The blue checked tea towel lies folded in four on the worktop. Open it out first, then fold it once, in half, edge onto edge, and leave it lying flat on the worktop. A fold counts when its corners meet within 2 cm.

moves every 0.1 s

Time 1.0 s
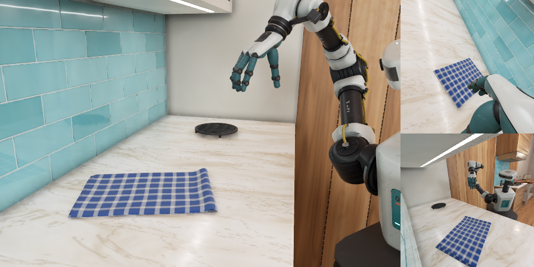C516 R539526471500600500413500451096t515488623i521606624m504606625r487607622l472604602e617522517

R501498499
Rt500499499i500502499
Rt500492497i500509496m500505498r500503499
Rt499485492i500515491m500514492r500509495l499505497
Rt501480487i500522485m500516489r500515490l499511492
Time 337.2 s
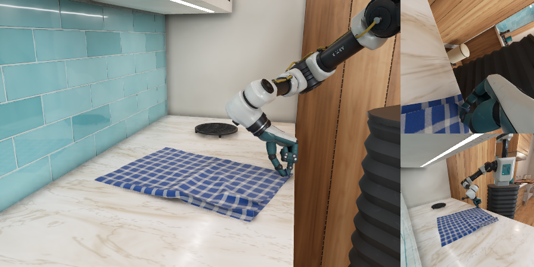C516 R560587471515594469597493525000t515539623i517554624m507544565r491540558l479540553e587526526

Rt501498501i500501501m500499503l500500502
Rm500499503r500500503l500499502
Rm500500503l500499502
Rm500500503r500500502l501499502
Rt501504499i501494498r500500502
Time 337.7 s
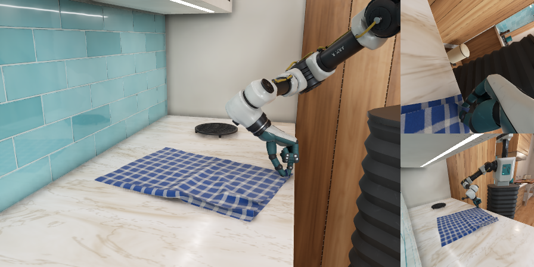C516 R560587471515594469597493525000t515539624i517555625m507544571r490541562l479539557e587526527

Rt501513496i502486495m500500499r500500499l501500500
Rt503521491i504479490m500500497r500500497l500501498
Rt503522490i504479489
Ri504479490m500500497r500500497l500501498
Rm500500497r500501497l500501498
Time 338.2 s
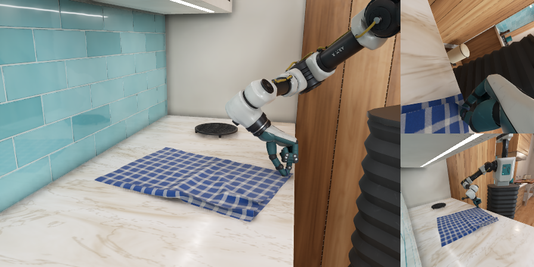C516 R560587471515594469597493525000t515542623i517551624m507544568r490541560l479540554e587526526

R500498498m500500497l500501498
R500496498i504479489m500500497r500501498l500501498
R500495499t503521491m500501498r500501498l500501498
R500494499m500501498
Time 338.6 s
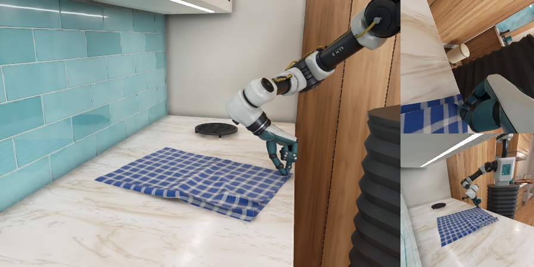C516 R560586471515594469597493525000t515542623i517551624m507544564r490542557l478542552e586525527

R500495499r500501499
Ri504478489
hold
hold
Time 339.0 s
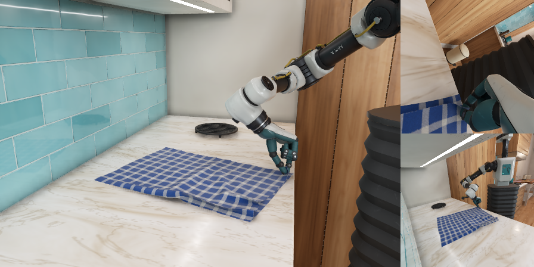C516 R560585471515594469597493525000t515542623i517552625m507545563r490543556l478542551e585524528

R501497500
R502496502t503521490
R503496504
R504498505
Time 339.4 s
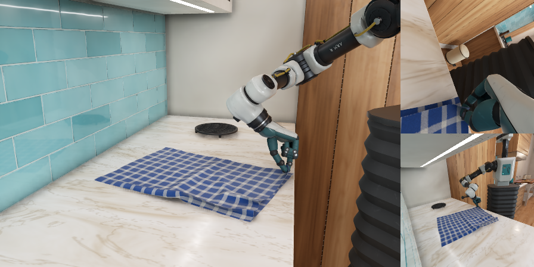C516 R561585472515594469597493525000t515542623i517552625m507545563r490543556l478542551e584519529

R504499506
R504499506
R503500505
R503501504
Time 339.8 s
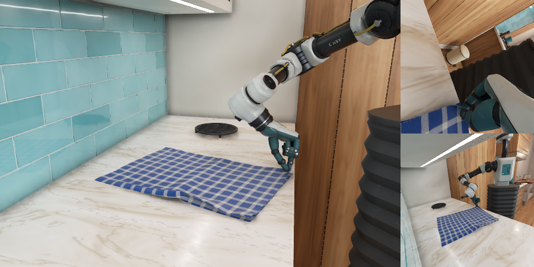C516 R562585475515594469597493525000t515542623i517552625m507545563r490543556l478542551e583512532

hold
hold
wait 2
R500501499
R500502499
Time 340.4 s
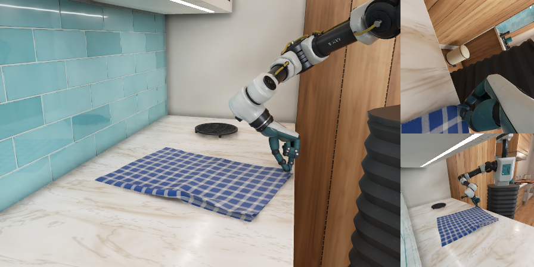C516 R563585475515594469597493525000t515542623i517552625m507545563r490543556l478542551e583511533

R502502499t502515494i503484493m500500502r500499502l500499501
R504501500t501501499i500498498m500500504r500499504l501499503
R505500500t500492501i499507500m500498508r500497507l501498507
R505499500t501490502i499509501m500499508r500498507l501498506
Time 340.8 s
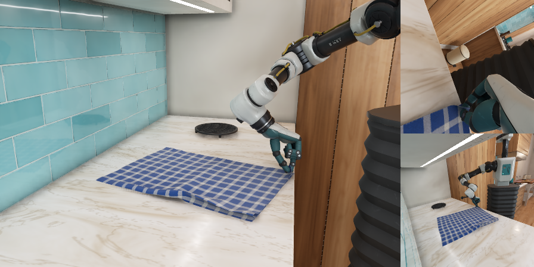C516 R564587476515594469597493525000t514540623i516554624m507544567r490541560l479540555e583511533

R504498500t501488502i499512501
R504498500t500491501l500500502
R503499500i499506500m499500502r500500502
R504499500t500496499i500503500l500500501
